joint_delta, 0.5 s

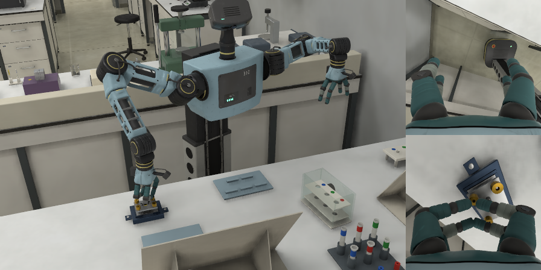R joints 39 129 -78 129 -85 50 -128, 204 -499 49, -3 -3 -100, 63 -77 0, 5, tips 19 -10 109, 19 11 109, -19 6 108, -19 -6 108. L joints 97 110 -77 134 -78 106 -64, 278 403 211, 0 0 -100, 0 -100 0, 112, tips 19 66 131, 19 -66 131, -19 -66 131, -19 66 131. Torso joints 758. Base. Camera 1361 -1053 988, -72 50 -48, 59 81 -4

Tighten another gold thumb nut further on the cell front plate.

R484506506511508491756495t500506495i500489493m500491493r500509493 L500500501500501501501500 B500500500
